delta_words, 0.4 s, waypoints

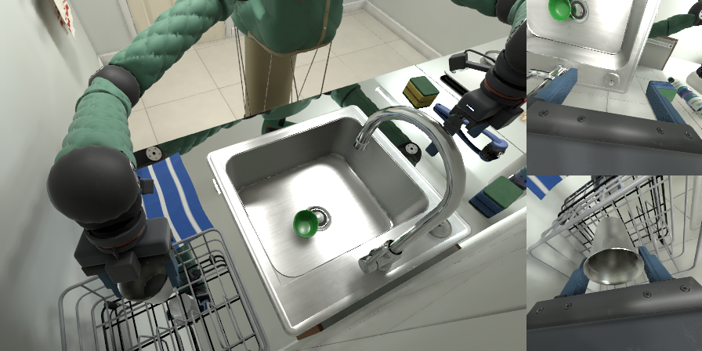R -164 472 103, 5 95 -30, 98 1 19, 74. L 408 411 373, 0 100 0, 90 0 44, 110. Camera 806, 4 83 55, 100 -4 0

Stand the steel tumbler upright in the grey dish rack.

R right 1 down 57 tipaway 0 close 6 L right 0 tipaway 0
